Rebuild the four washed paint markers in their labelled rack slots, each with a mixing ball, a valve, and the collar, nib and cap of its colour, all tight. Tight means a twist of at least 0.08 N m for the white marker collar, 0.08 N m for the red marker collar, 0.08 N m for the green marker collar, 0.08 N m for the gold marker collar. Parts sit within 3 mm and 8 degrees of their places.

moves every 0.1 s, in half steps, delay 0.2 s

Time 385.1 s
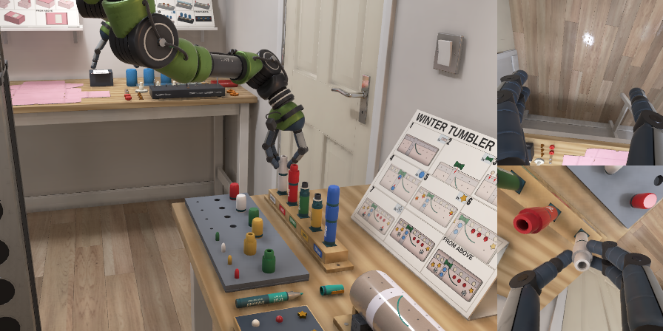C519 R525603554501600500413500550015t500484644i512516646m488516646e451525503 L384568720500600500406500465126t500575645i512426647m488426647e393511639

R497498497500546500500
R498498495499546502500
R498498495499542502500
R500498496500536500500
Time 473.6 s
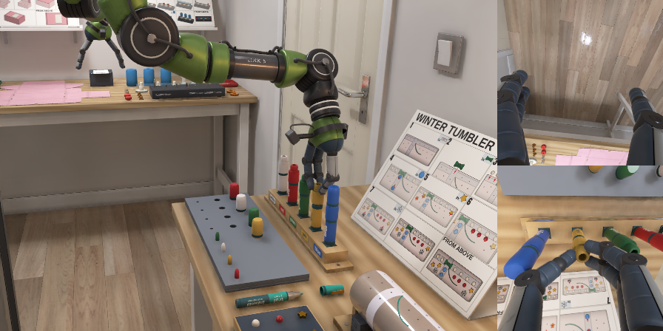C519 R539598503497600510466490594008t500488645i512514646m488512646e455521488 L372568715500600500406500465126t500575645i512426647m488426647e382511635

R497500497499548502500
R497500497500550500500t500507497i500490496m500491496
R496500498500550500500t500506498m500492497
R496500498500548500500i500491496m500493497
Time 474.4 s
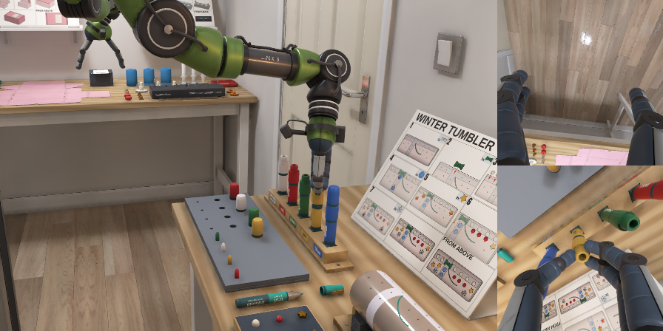C519 R539598503503600509524490597008t500487645i512513646m488512646e462517489 L372568715500600500406500465126t500575645i512426647m488426647e382511635

R498500499500548500500t500507497i500490496m500492496
R498500499500548500500t500508497
R498500499502548501500i500489496m500491496
R496500498502548501500t500510496i500488495m500490496
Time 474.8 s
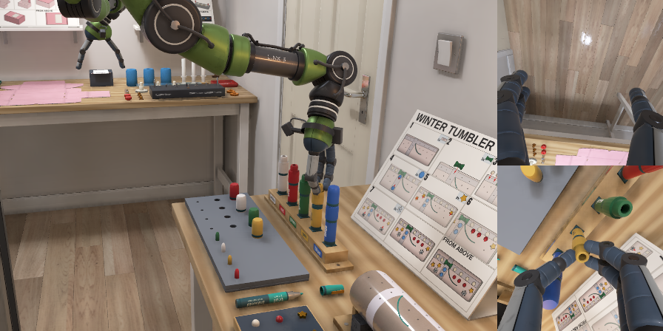C519 R539598503506599508551490586008t500487645i512513646m488512646e465515489 L372568715500600500406500465126t500575645i512426647m488426647e382511635

R496500498500548500500
R496500498500548500500
R496500498500548500500
R497500497502548501500
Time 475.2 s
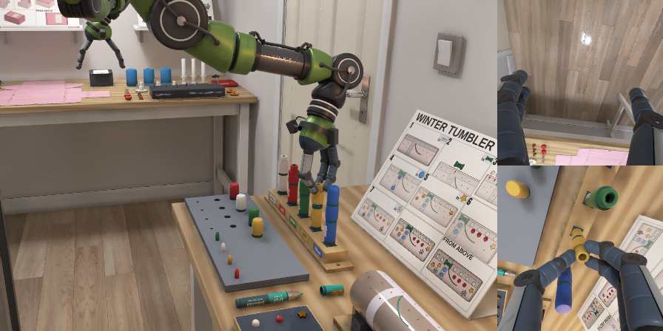C519 R539598503508599506573490567008t500488645i512513646m488512646e468514489 L372568715500600500406500465126t500575645i512426647m488426647e382511635

R499502497502548501500
R498500499500548500500
R498500499500548500500
R496500498500548500500
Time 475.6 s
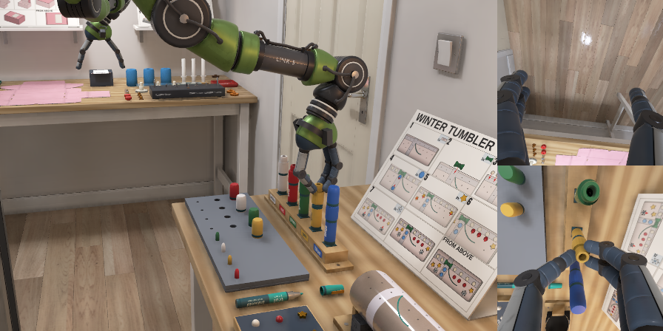C519 R538598503510599504589490544008t500488645i512513646m488512646e469513488 L372568715500600500406500465126t500575645i512426647m488426647e382511635

R496500498502548501500
R498500499502548501500
R499500497502548501500
R499500497500548500500
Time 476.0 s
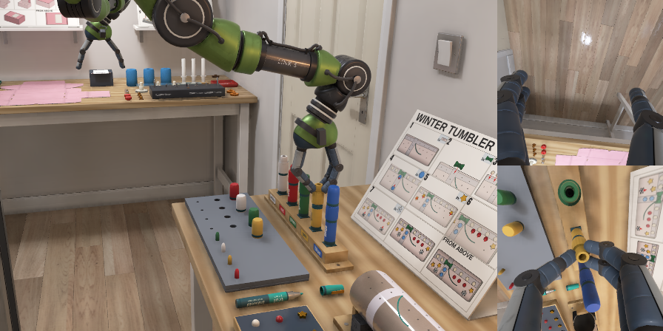C519 R538598504510599501598490516008t500488645i512513646m488512646e470513487 L372568715500600500406500465126t500575645i512426647m488426647e382511635

R499500497500548500500t500507498i500490496m500492497
R498500499500548500500t500509497i500489495m500491496
R500500500500548500500i500488495m500490496
R500500500502548501500
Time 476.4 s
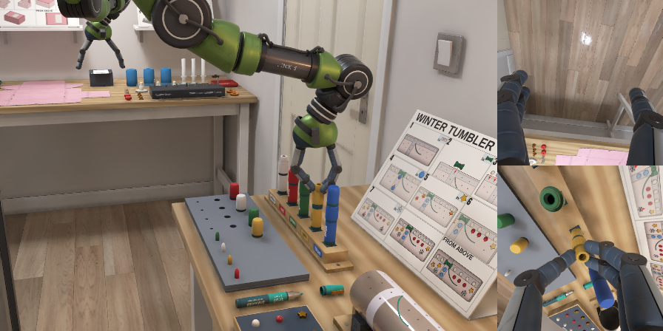C519 R538598504510599498599490487008t500488645i512513646m488512646e469513486 L372568715500600500406500465126t500575645i512426647m488426647e382511635

R498500499502548501500
R498500499501548498500
R499500497501548498500t500508497i500490496m500492497
R499500497500548500500t500506498i500491496m500493497
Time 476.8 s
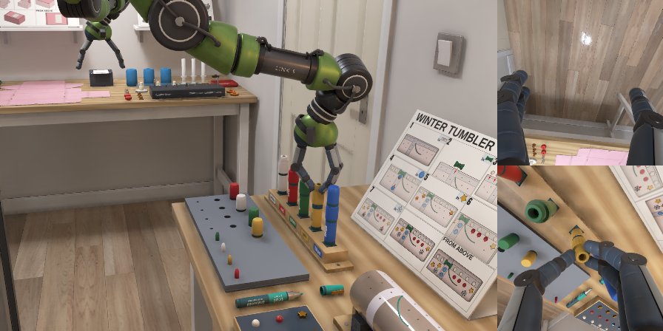C519 R538598504509600495591490459008t500487645i512513646m488512646e468514484 L372568715500600500406500465126t500575645i512426647m488426647e382511635

R499500497500548500500t500508497i500490496m500492497
R498500499500548500500t500506498i500491496m500493497
R500500500501548498500
R501500498501548498500t500507498i500490496m500492497
